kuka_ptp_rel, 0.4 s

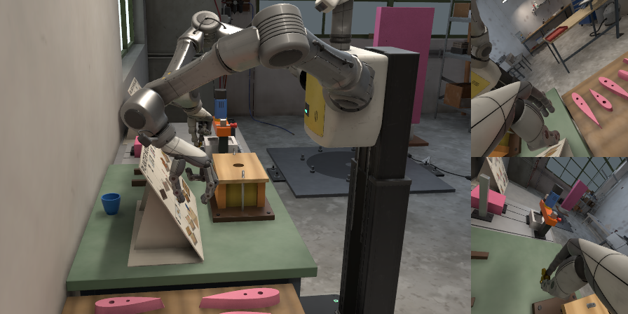R joints 102 46 -112 101 -70 92 9, 482 -192 957, 1 0 -100, -57 -82 -1, 3, tips 17 39 134, 17 66 136, 7 49 68, -12 46 60. L joints 106 69 -120 97 134 -93 -148, 526 410 1003, 0 0 -100, 100 3 0, 36, tips 14 -25 134, 25 -77 136, 7 -77 135, -11 -44 71. Torso joints 722. Base. Camera 564 1466 1448, -12 -94 -31, -99 13 1

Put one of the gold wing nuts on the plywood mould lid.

R: PTP_REL {A1 1.62, A2 -0.52, A3 2.21, A4 10.02, A5 11.01, A6 -5.86, A7 22.64}
R: GRIP(0.0)
R: SET_thumb({thumb_x 0.0, thumb_y -0.9, thumb_z 0.0})
L: PTP_REL {A1 -0.02, A2 -0.05, A3 0.01, A4 -0.05, A5 0.01, A6 -0.01, A7 0.00}
L: GRIP(37.0)
